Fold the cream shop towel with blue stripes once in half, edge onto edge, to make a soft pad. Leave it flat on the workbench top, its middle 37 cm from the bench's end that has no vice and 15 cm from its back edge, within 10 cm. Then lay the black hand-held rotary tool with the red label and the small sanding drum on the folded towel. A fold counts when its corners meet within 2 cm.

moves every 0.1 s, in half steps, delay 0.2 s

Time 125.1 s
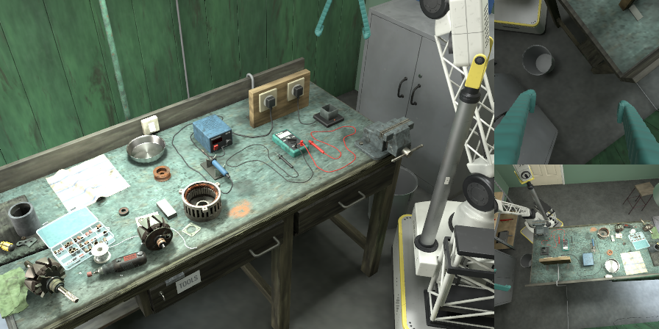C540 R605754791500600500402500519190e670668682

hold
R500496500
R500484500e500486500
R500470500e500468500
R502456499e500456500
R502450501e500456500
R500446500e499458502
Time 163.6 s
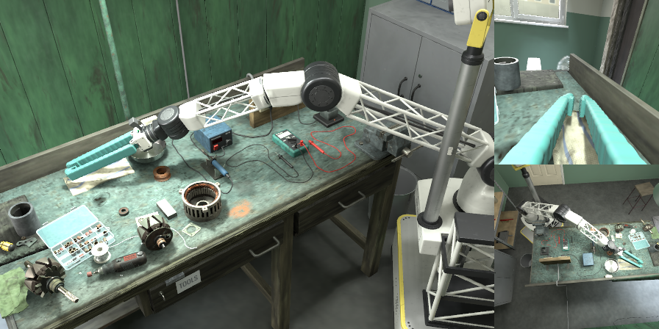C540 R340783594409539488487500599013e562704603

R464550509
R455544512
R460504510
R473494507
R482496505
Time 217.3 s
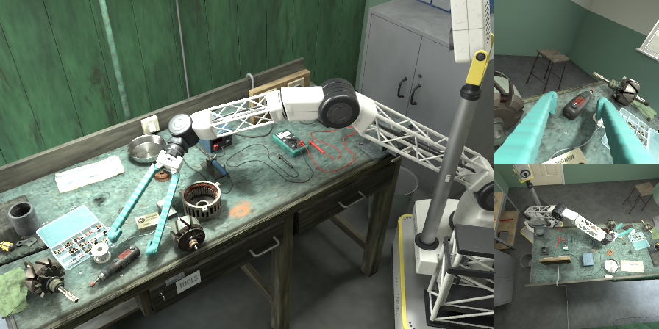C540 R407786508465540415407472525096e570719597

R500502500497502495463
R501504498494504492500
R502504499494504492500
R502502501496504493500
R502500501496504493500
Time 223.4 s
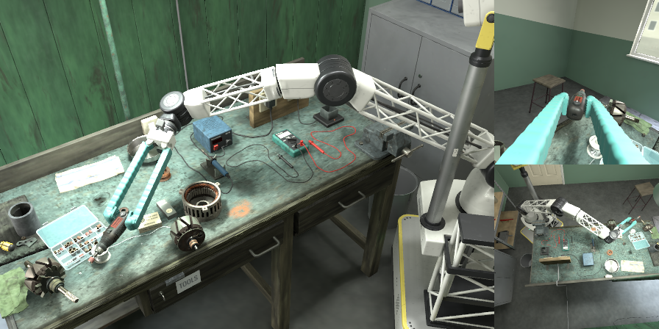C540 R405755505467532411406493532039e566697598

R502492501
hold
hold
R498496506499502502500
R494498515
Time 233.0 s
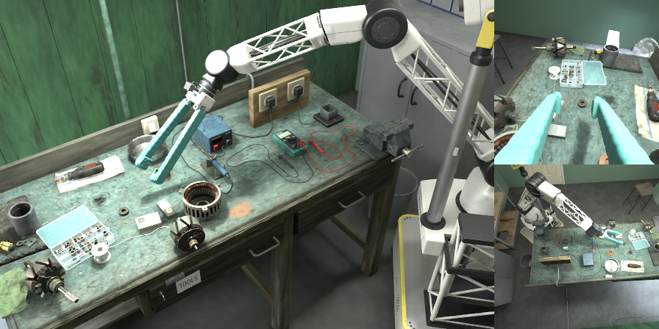C540 R417762564443565450435502576081e600655608

R551494444495466495540
R554494442495464495533
R554496440494464492500
R557494439494464492500
R555498438494462492500
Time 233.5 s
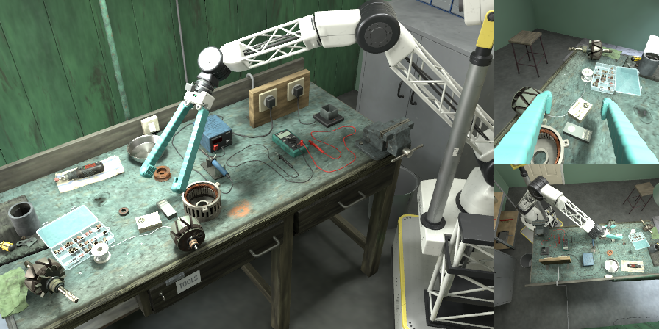C540 R430761550462565434417507555126e594661608

R552506440494462492500
R546514440493464490500
R544522440491466487500
R537534442492470485500
R530540446494474486500
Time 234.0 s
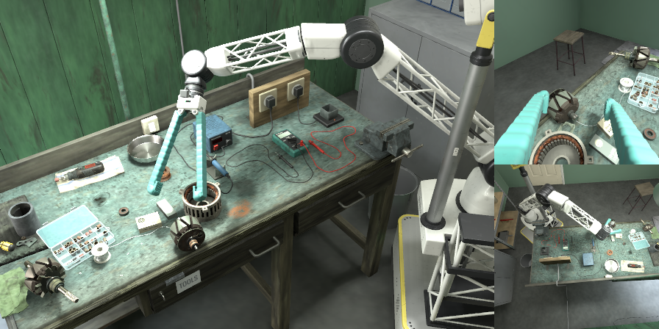C540 R444765533492565424405517525132e581675606

R522542452494480490500
R516544457496488493500
R511540468495494496500
R507534475
R503528480
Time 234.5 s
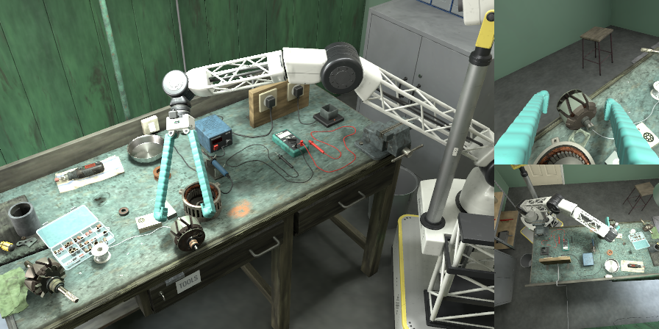C540 R448776522506563423404524512132e570691601

R502530480500500500500
R501530482
R503526482
R504522485
R503516488
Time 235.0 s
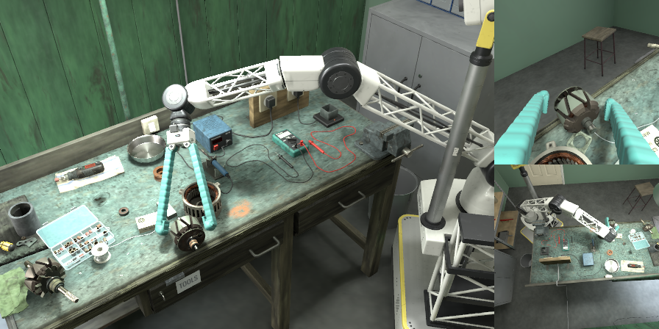C540 R448783517506563422404524512132e569693599

R499508496
hold
hold
R502498501
hold
hold
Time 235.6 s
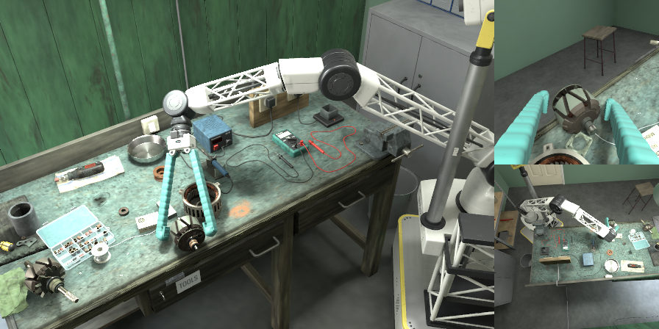C540 R449785516506563422404524512132e569693598

R502498501500500500463
hold
hold
hold
hold
hold
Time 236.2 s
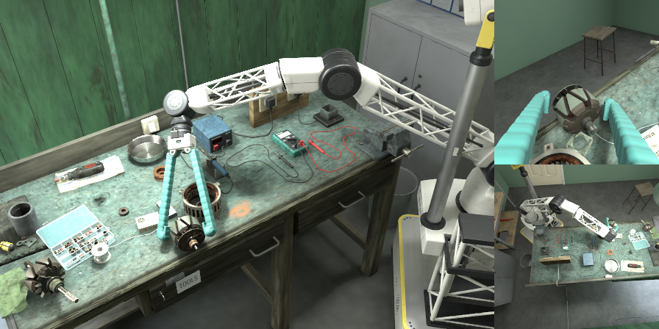C540 R449785516506563422404524512119e569693598

hold
hold
hold
hold
hold
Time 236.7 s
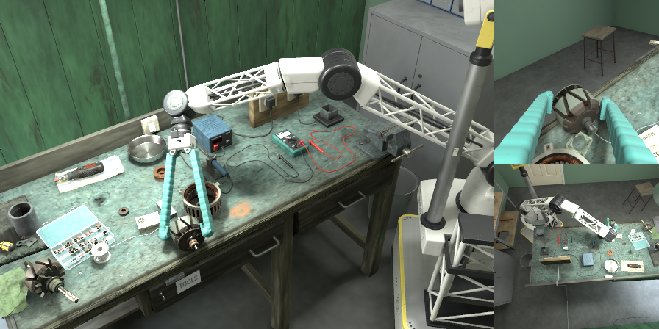C540 R449785516506563422404524512111e569693598

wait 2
R496498499499500502500
R492498500499500504500
R484498500496498507500
R475498499495498511500
R469498500494498513500
R463498500493500517500
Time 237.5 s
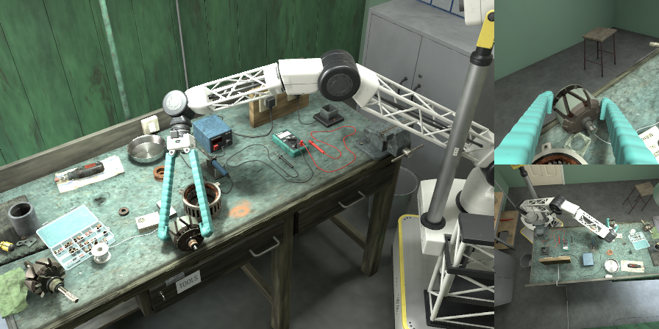C540 R447785516506561421403523510111e567695599

R462500502493498517500
R465500500495498517500
R465498499497500518500
R463498500495500517500
R463498500495500519500
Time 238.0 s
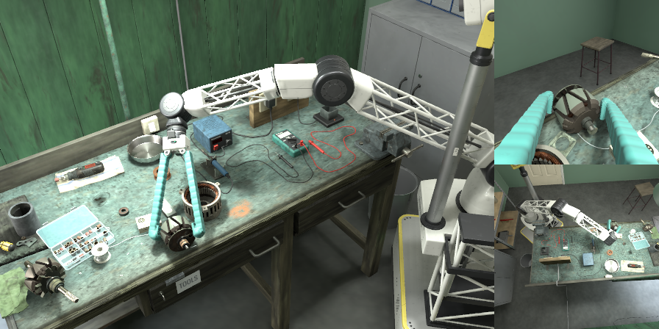C540 R440785516502557418401514507111e564700601

R463498500495498519500
R463498500493498519500
R462498502493500519500
R462498502493500519500
R466498503495500517500
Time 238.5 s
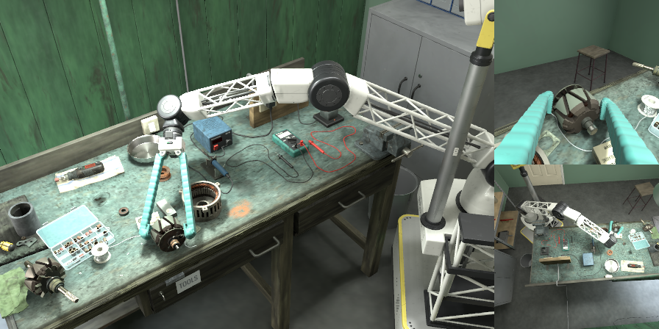C540 R431784516496550414400502505111e561706603

R468498502496498515500
R469498500496500515500
R473498501497500512500
R479498500497500510500
R485498500
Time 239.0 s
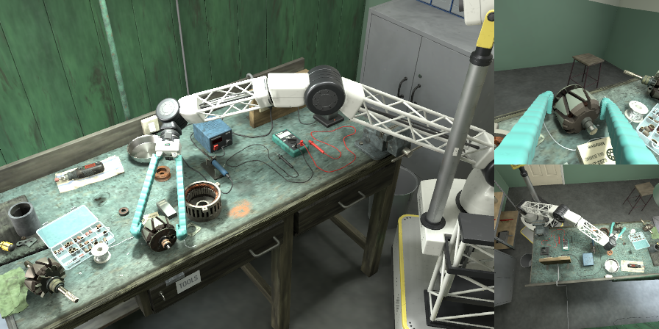C540 R425784516494546412400494504111e559712604

hold
hold
R494498498
R496498499501500504500
R498498499500500500500
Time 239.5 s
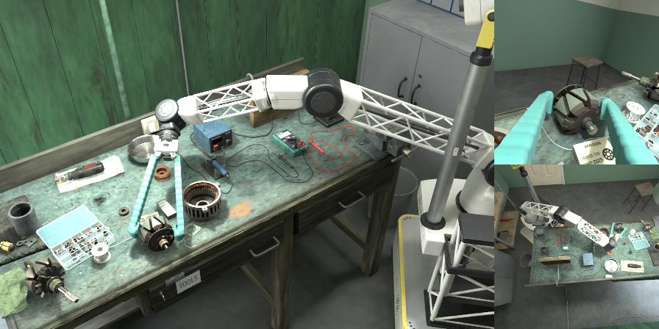C540 R425784516494546411400493504111e558713605

R500498500
R502498501500500500500
hold
hold
R500498500501500498519
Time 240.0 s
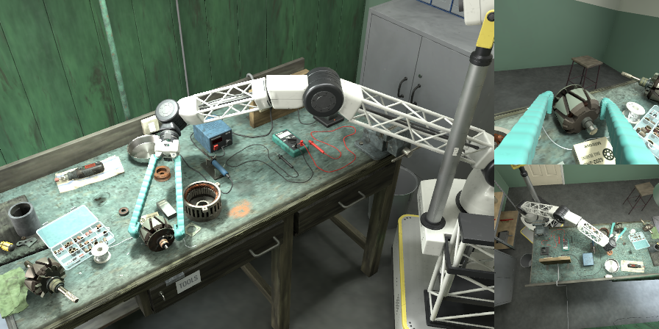C540 R425784516494546411400493504111e559713605

hold
hold
hold
hold
hold
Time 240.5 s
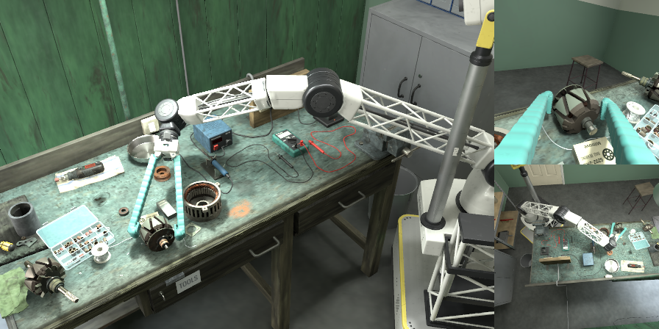C540 R425784517494546411400494504125e558713605

hold
hold
R502494501
R503488505
R502480509
R503470511
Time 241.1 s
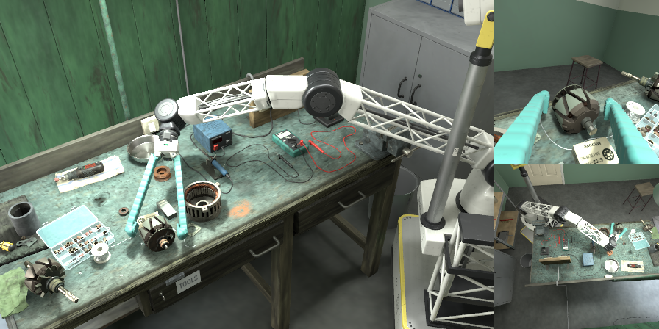C540 R425784517494546411400494504130e558713605

R504462514
R506456516
R505454518
R505450520
R504448524500502500500
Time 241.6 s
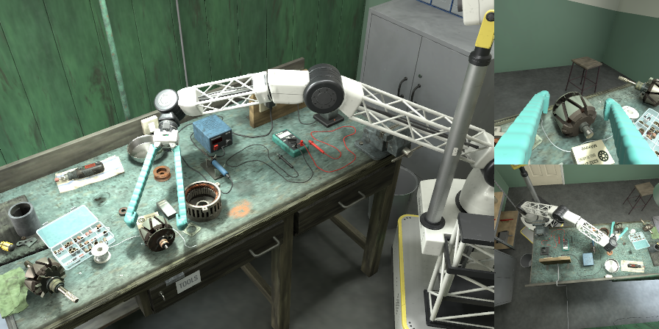C540 R425774521494546411400494504130e560709607

R506446529500504500500
R510446538502508499500
R516444548505514497500
R520440553507520496500
R525440559510522494500
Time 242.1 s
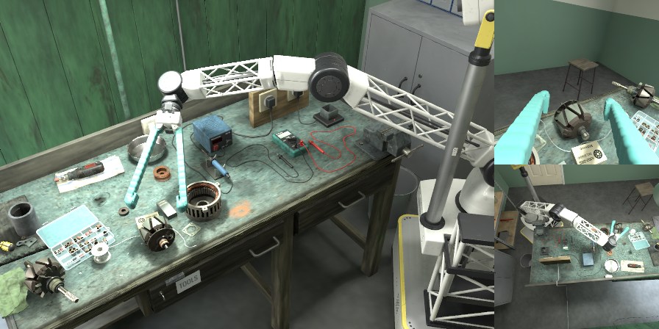C540 R427760531487547413401496512130e567696611

R529442560510524494500
R527448558512524495500
R522456556512522493500
R513468551512520493500
R506482545510518494500
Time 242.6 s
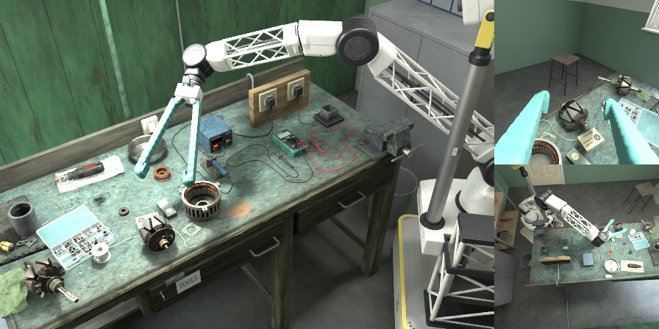C540 R433746545473552419405498531130e587668614

R511470534507514496500
R512472530507512496500
R506486522505510497500
R509486513504506499500
hold
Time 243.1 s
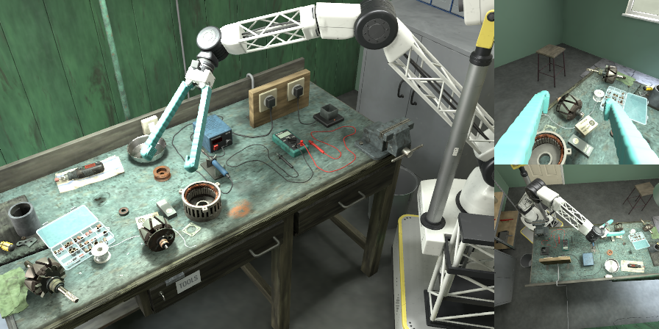C540 R435741554465557426410500543130e598658615

R502498501
hold
hold
hold
hold
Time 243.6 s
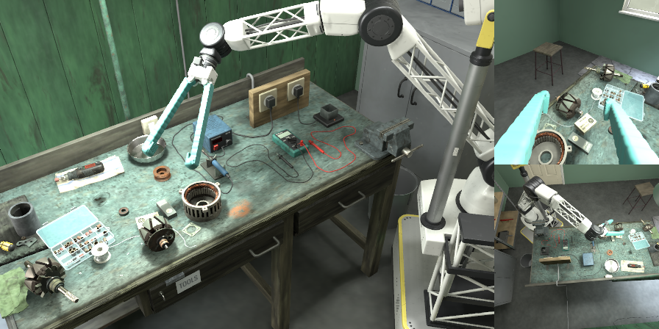C540 R436740555464559427410500544130e599656615

hold
hold
hold
hold
hold
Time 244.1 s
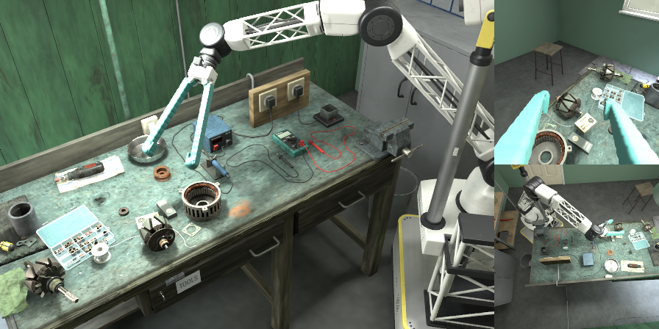C540 R436740555464559427410500544130e599656615

hold
hold
hold
hold
hold
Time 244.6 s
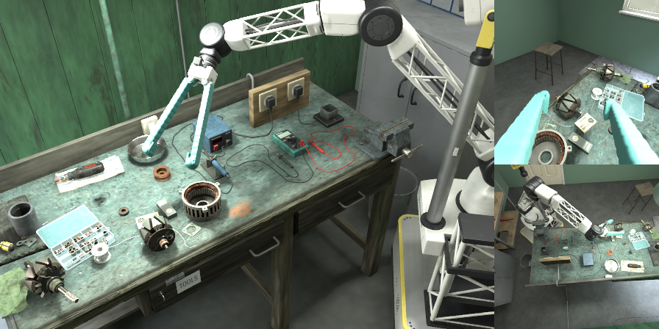C540 R436740555464559427410500544130e599656615

done
